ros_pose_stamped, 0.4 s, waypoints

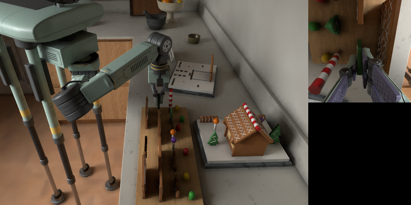R 553 74 92, 0 0 -100, -84 -54 0, 7. Base. Camera 977 -648 682, -43 69 -59, 85 53 0
pose: {position: {x: 0.5529, y: 0.0745, z: 0.0917}, orientation: {x: -0.877, y: 0.480, z: 0.002, w: 0.001}}
gripper: {position: 0.0073}
base: {forward: 0.0000, left: 0.0000, turn_left: 0.000}

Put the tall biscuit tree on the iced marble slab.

pose: {position: {x: 0.5331, y: 0.1445, z: 0.1117}, orientation: {x: -0.957, y: 0.289, z: 0.000, w: 0.000}}
gripper: {position: 0.0048}
base: {forward: 0.0000, left: 0.0002, turn_left: 0.000}
